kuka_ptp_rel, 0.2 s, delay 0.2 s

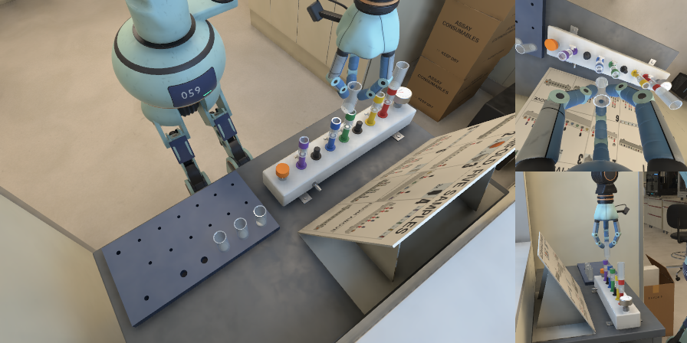R joints -18 22 93 -3 58 -60, 478 157 214, 0 -1 -100, 17 99 -1, 17, tips 0 -15 146, 14 8 146, -17 9 146. Torso joints 280. Base. Camera 746 -203 592, -48 27 -83, 56 83 -5

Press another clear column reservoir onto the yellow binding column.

PTP_REL {A1 -3.72, A2 2.16, A3 -2.60, A4 -0.47, A5 0.67, A6 3.90}
GRIP(2.7)
SET_thumb({thumb_x 0.0, thumb_y 1.0, thumb_z 0.0})
SET_index({index_x -1.0, index_y 0.0, index_z -1.0})
SET_middle({middle_x 2.0, middle_y 0.0, middle_z -1.0})
